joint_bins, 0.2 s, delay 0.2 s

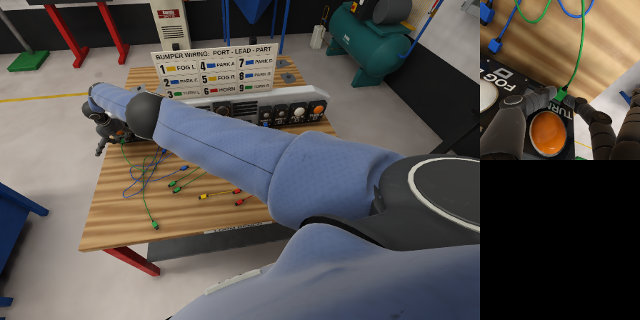R joints 71 -15 -52 6 -49 -47 -13, 1066 107 940, 25 -7 -97, -8 99 -9, 66, tips 0 -17 177, 15 126 155, -15 17 179. Torso joints 945. Base. Head -30 53. Camera 123 -39 1753, 52 -31 -80, -51 -86 0

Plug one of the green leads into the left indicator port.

128 128 128 128 128 128 129 130 128 123 127 128 128 128 128 133 130 128 128 128 128 128 128
